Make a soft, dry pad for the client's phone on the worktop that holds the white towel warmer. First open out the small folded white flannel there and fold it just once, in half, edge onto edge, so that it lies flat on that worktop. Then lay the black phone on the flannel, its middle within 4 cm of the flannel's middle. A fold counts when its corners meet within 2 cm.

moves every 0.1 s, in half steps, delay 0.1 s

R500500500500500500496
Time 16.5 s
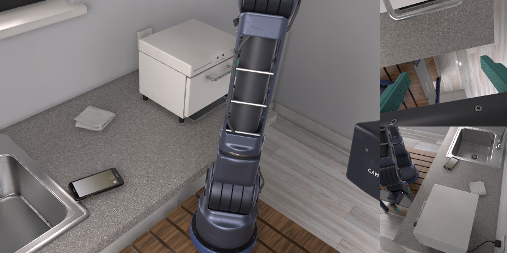C538 R565671557500600500569500573110e544561445

R486504493500498500500
R465510481501496498489
R434518465503494499500
R407526449503492499492
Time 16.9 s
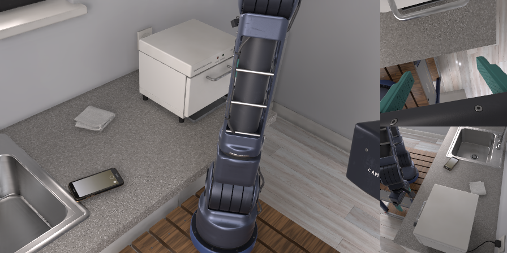C538 R560673555500600501567499574099e544561443

R386532437503488499500
R376536430504488498493
R370538429504486498500
R368538428504486498492
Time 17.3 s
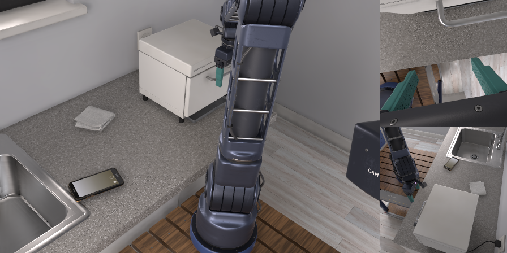C538 R541678545502600503563497578084e542561433

R366538427503486499500
R366538427503486499492
R366538427503488499500e495504468
R366538427503488499493
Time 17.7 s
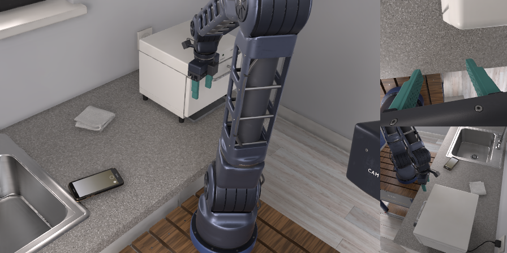C538 R520684534502600505556495582068e542562426

R366540434503488499500
R365540443503486499492
R363544463503486499500
R362544486504486498493
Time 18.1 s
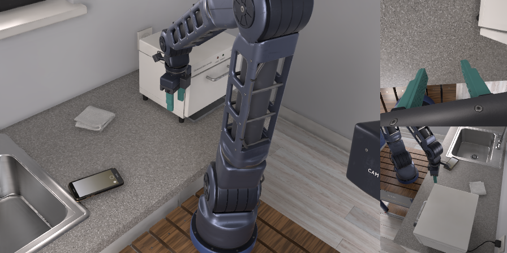C538 R499691524503600507551492586053e542562427

R358548510503486499500
R356548528503486499492
R354552537503486499500
R354552541503486499492
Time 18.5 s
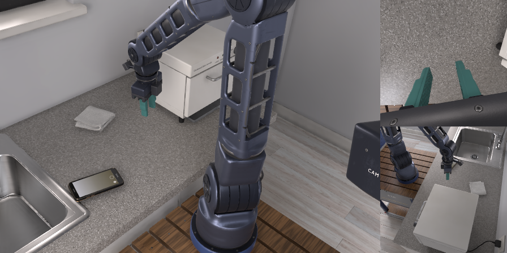C538 R477699527504600509544490589038e537561448

R354552541504486501500
R354552541504486501493
R357552541504486501500
R358550542503488499496e425546643
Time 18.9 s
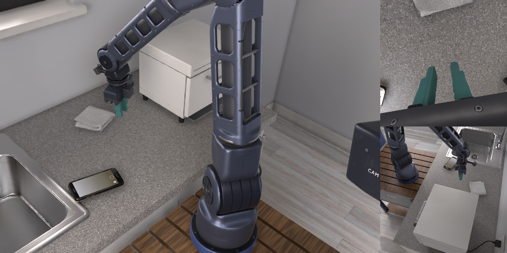C538 R454707534504599511537488592023e528565474

R373550538503488499500
R394550532503490499500
R425550522
R458552513503496499500
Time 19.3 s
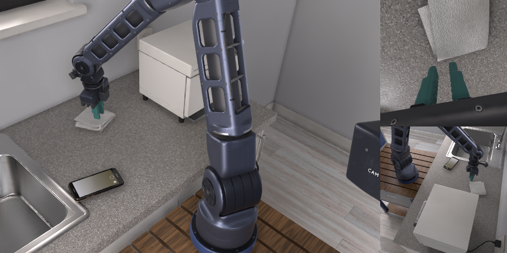C538 R437714539504599512532487594019e519571488

R481544507
hold
hold
hold
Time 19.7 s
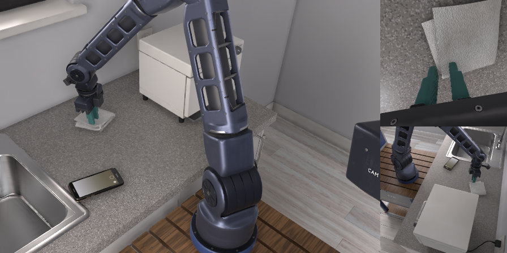C538 R433720540505599513530486594019e513575495

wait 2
R500500500
R499504497500498500500
R496508495500494500500
R496512495499492502500
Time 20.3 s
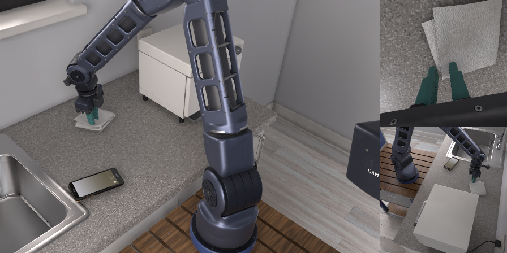C538 R433721539504599513529486595019e512575496

R498514496
R499514497
R498514499
R500514500
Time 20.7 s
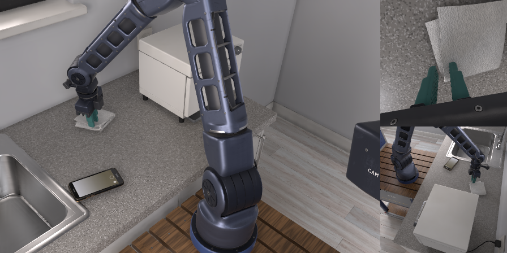C538 R433723539503599513527487595019e512575497

R500516500
R500516500
R500516500
R500514500
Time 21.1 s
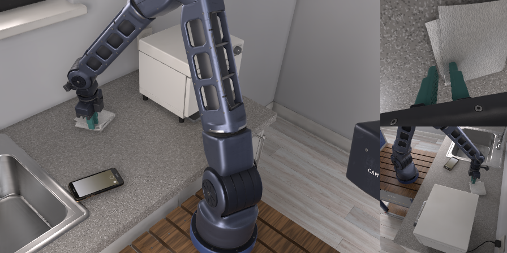C538 R433726539503599513527487595019e510576498

R500514500
R500514500
R500516500
R500516500
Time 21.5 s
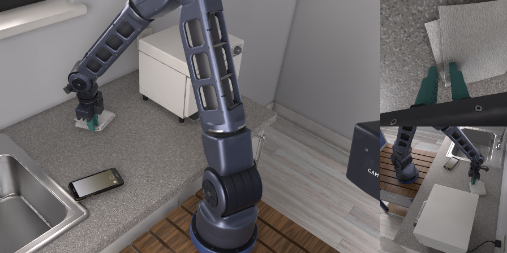C538 R433728539503599513527487595019e509577499

R500516500
R500514500
R500498500
hold
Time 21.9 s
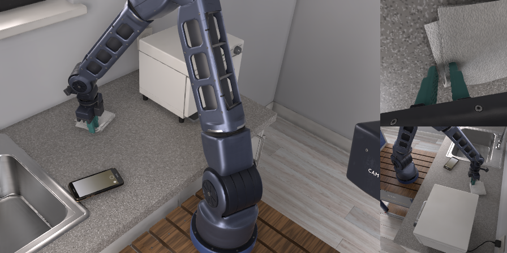C538 R433729539503599513527486595019e508578500

hold
hold
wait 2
R500502500501500498481
hold
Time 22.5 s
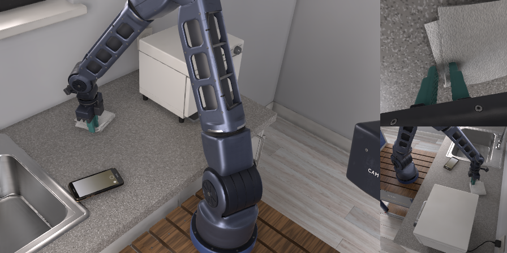C538 R433729539503599513527486595019e509578499

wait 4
R501504498
hold
hold
R482500476493516503500
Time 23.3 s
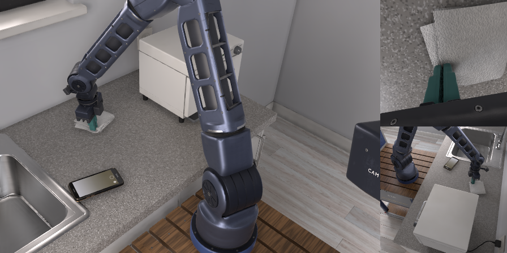C538 R433728539504599514527485595003e508577499

R462496453489530505500
R442490429484546506500
R431484420482552509500
R439472430482550509500
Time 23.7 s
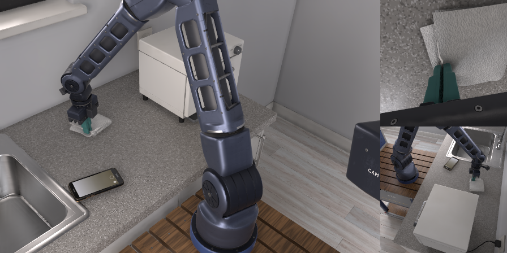C538 R425727531503600507546493588002e505578498

R455458448483542510500
R489440488486530510500
R520428521488516507500
R547428549491508506500
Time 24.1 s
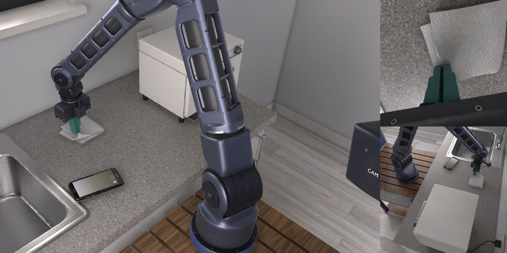C538 R422719526499600499562502579002e509575495

R558436564491504506500
R569452573491504506500e568484500
R573468578493502507500e561492510
R576490580494502506500
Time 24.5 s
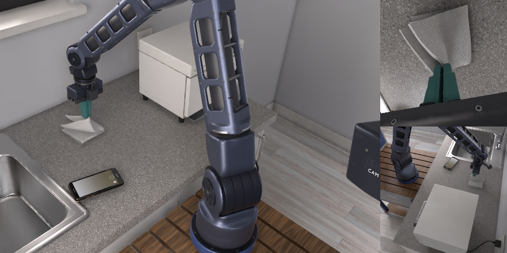C538 R432710537495600494563508577002e520572494

R575510582494502506500
R573530578494502506500
R569546576494502506500
R563562567494502506500
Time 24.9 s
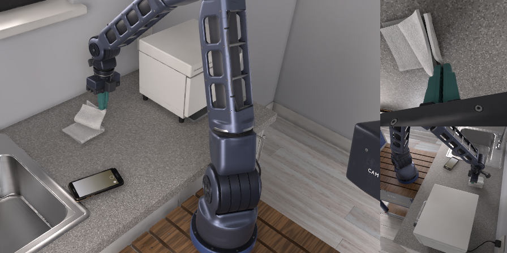C538 R443713549492599491563512576002e526574500

R555572559494502506500
R544570546494502506500
R533560534495502504500
R521540519
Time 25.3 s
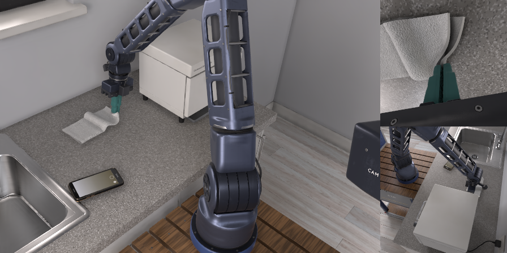C538 R451724558489599487564517575002e528579510

hold
hold
R502502501
hold
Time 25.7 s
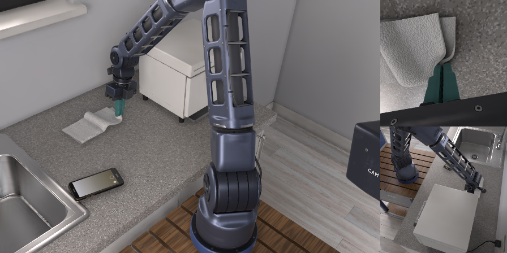C538 R452727559489599487564517575002e528580512

hold
R508500510499500502500
R515500517
R520500523
R520500521
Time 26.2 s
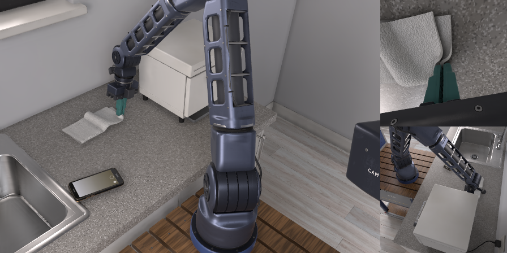C538 R454727561488598487564518575002e530580513

R514500515
R509500508
hold
hold
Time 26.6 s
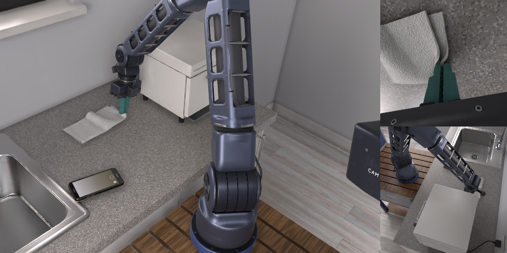C538 R456727563488598487564518575002e531581514

hold
R502498501500500500520
hold
R501498503
R501500503
hold
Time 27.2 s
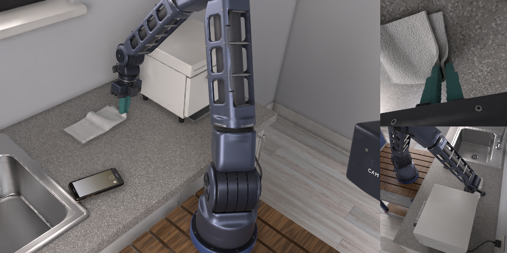C538 R456727563488598487564518575022e531581514

hold
hold
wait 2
R503474502e513492487
R499450502501504498500e513482473
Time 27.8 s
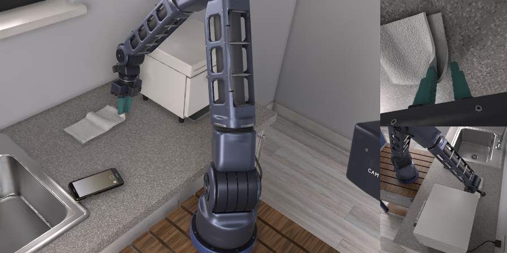C538 R456727563488598487564518575022e531580513

R468440486502518497500e490476454
R426448462503532492500e456476446
R392462442505546489500e428482446
R372472428506554487497
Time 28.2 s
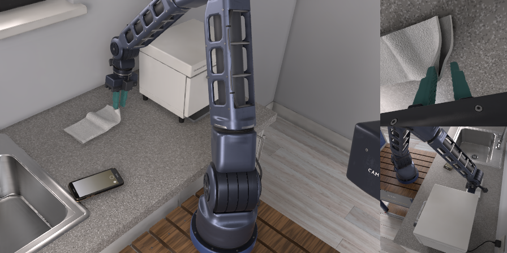C538 R448718559490599490574515565022e527577506

R364484423506560487500
R359492419506560487500
R360500418508560488500
R367506418508558488500
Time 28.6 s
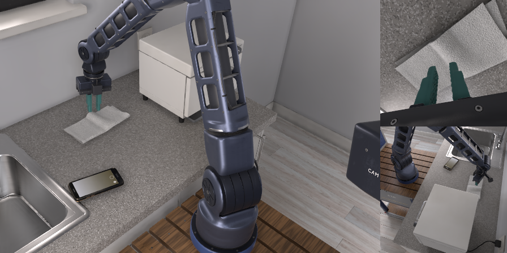C538 R426716547495600496592506538019e511577499

R383514426507552490500
R404522438506544492500
R436534459504528493500
R465542476502516497500e454522510
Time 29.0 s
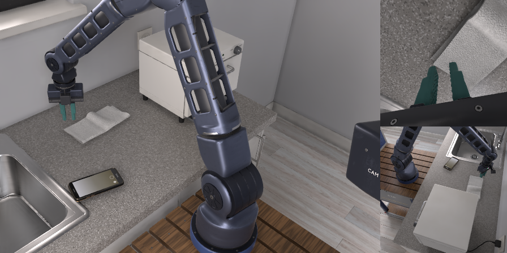C538 R410719537500600500599500514019e496580495

R486536493
R495522497
hold
hold
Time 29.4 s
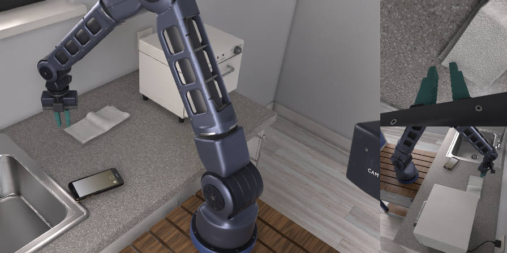C538 R408724536500600500599500511019e493582497

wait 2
R502500501500498500500
R505504503
R507506504
R508510506500498500500
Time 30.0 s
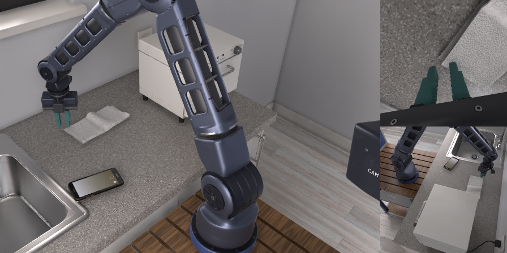C538 R408724536500600500599500512019e493582497

R507510504
R505512503
R502514501
R502514501
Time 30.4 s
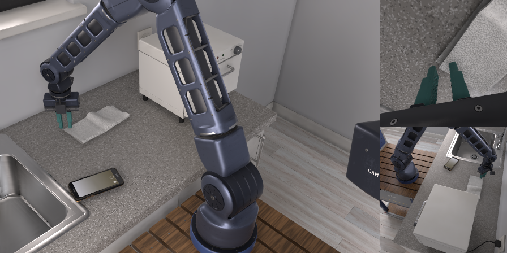C538 R409726536500600500599500512019e493583498

R500514500
R500514500
R500516500
R500516500
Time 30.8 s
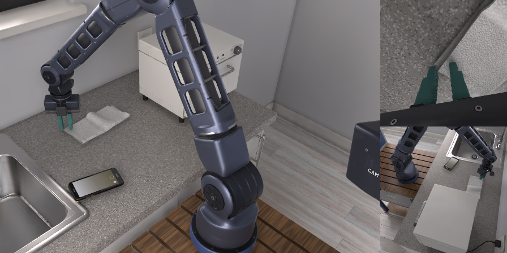C538 R409729537500600500599500513019e492584499

R500516500
R500516500
R500500500
R500498500
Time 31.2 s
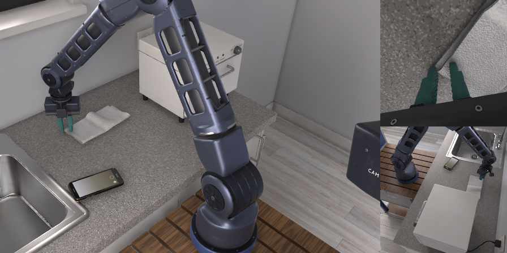C538 R409730537500600500599500513019e491584499

hold
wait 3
R500502500499500502481
hold
hold
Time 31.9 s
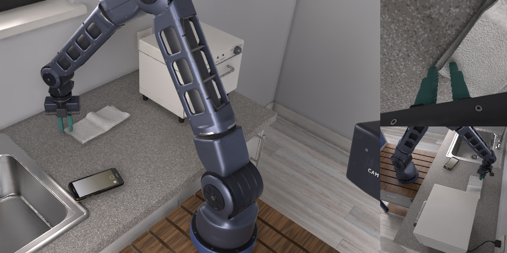C538 R409730537500600500599500513019e491584499

hold
hold
hold
R508482491500512500500
R520460482502524501500
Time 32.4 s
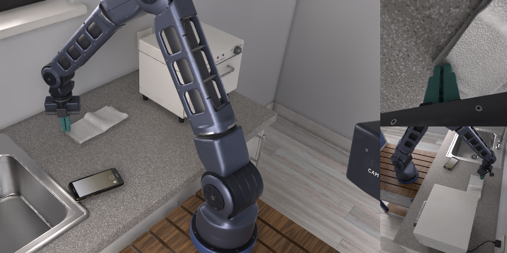C538 R409729536500600500599500511003e492584499

R532438471503538502500
R542426463502546504500
R550426454502550504500
R557432447502552504500
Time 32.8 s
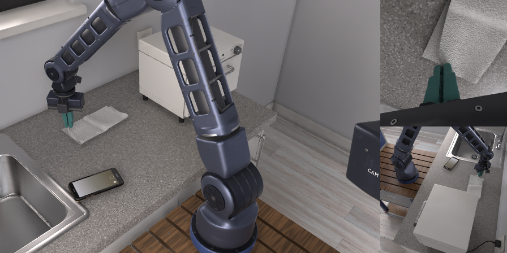C538 R415719531498600501599502489003e499576488

R564444442502554504500
R569456438501554506500
R572470436501554506500
R575484432501554506500
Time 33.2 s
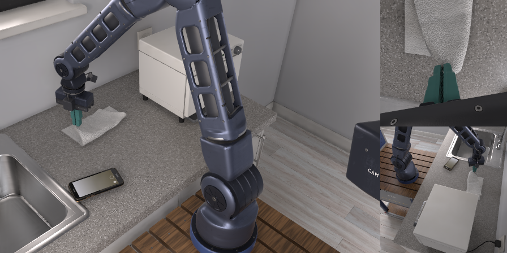C538 R426711522496600504592505460003e509569474

R575502432501554506500
R575518432501554506500
R571536434500554507500
R565548440500554507500
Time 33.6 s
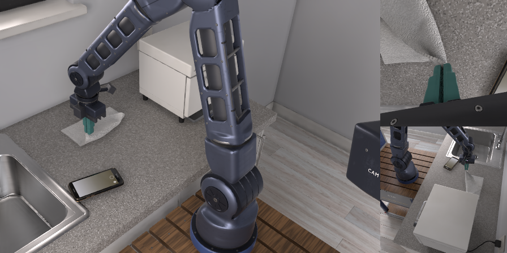C538 R437713511494600506576509435003e517565464

R557560447498554506500
R550564454498552506500
R541562465498544506500
R531552472499536504500
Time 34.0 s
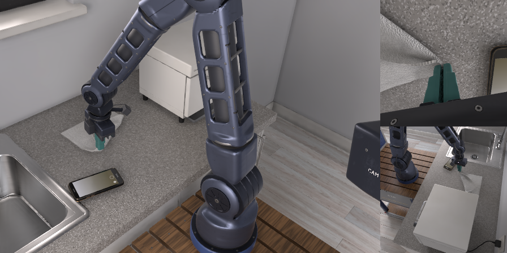C538 R446723503492599507554510417003e517565463

R520534482499524504500
hold
hold
hold
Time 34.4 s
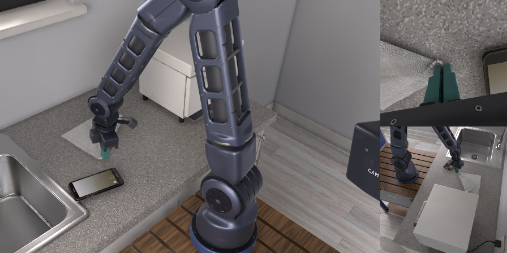C538 R448727501491599508545511412003e515565463

hold
R500500500500500500520
R501500498
hold
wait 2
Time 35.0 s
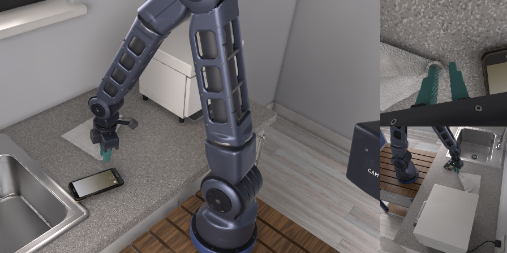C538 R448727501491599508545511412023e515565463

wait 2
R508478496
R511458495501498498500
R498448521499484497500
R479454553499466494497
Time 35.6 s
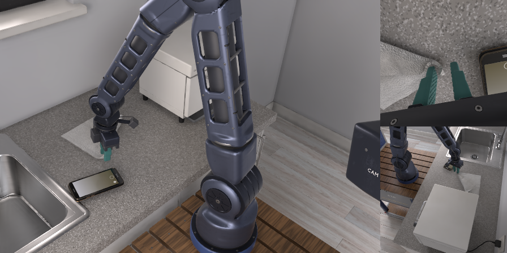C538 R449723500491599508546511412023e520564460

R457468589497450493500
R444480612497438491500e460520574
R440488628497434491500
R440492636497432491500
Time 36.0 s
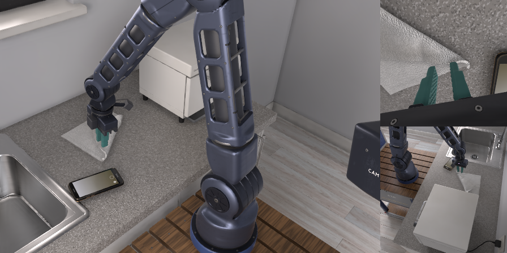C538 R443718514493600505568508427020e515566469

R444496636497432491500
R449500629497436491500
R457508613498444492500
R467516589499456494500
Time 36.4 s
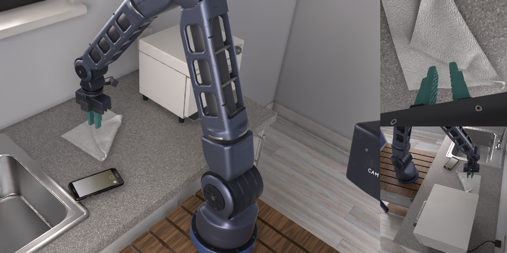C538 R434718535498600501590502457020e507572484

R480528559501472496500
R489538531
R495532514
R499520504500498500500
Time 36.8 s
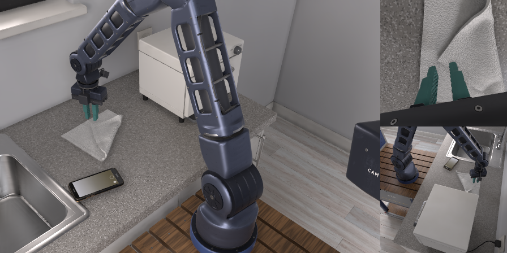C538 R430722544500600500596500471020e503576492

R500508500
hold
hold
hold
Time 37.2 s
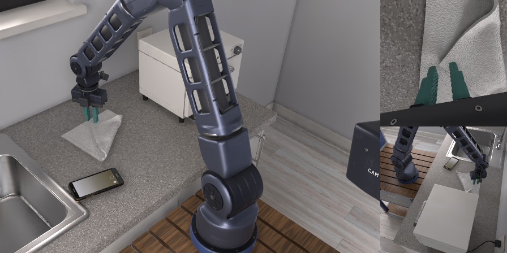C538 R430724544500600500596500472020e502577492

R500500500500502500500
R501504503500508500500
R502508504500514500500
R502512504499514502500
R502514501499510502500
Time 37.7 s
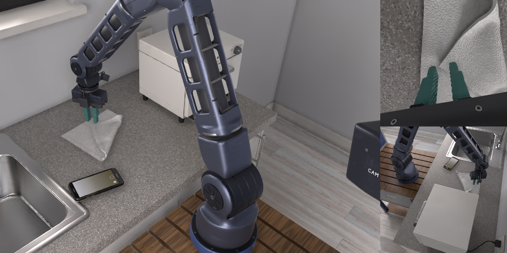C538 R431725545500600500594500467020e501577493

R500514500500506500500
R500514500
R500514500
R500516500
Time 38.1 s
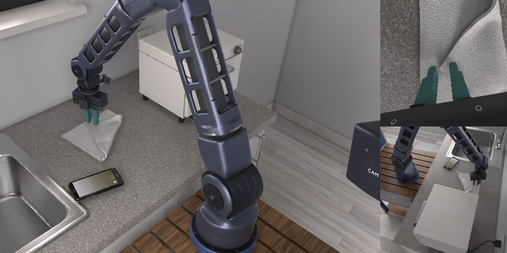C538 R431727545500600500593500464020e500578494

R500516500
R500516500
R500514500
R500514500
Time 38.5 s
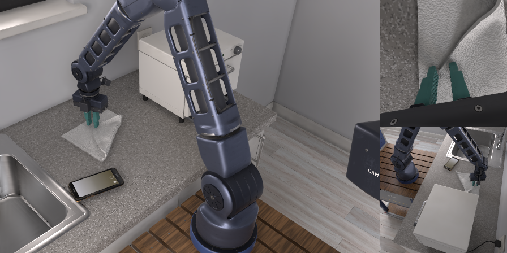C538 R431730545500600500593500464020e499579495

R500500500
hold
R500498500
hold
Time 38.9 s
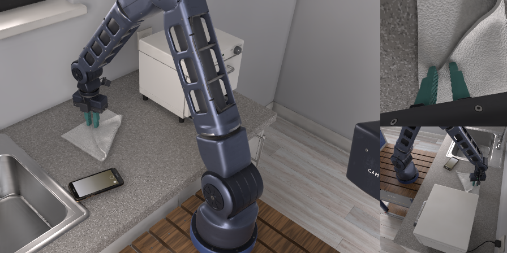C538 R431730545500600500593500464020e499579495

hold
hold
R500502500499500502480
hold
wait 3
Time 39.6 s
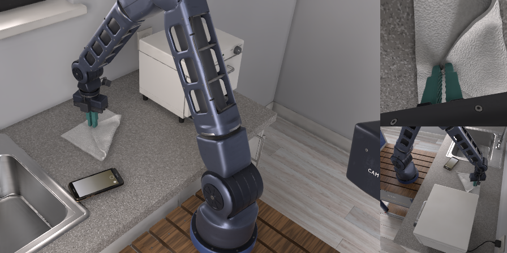C538 R431730545500600500593500464002e499579495

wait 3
R511476498502494501500
R527450496502488501500
R545426494502482501500
R558416493501480503500
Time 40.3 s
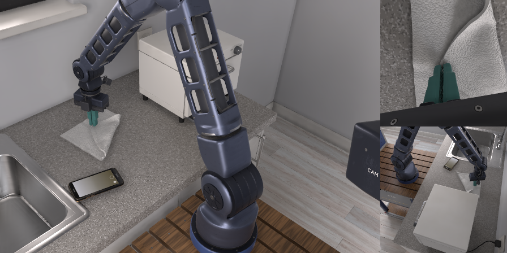C538 R433725545499600500595501468002e504575491

R572416490501478503500
R583424488501478506500
R594440486501476506500
R604456486502476504500
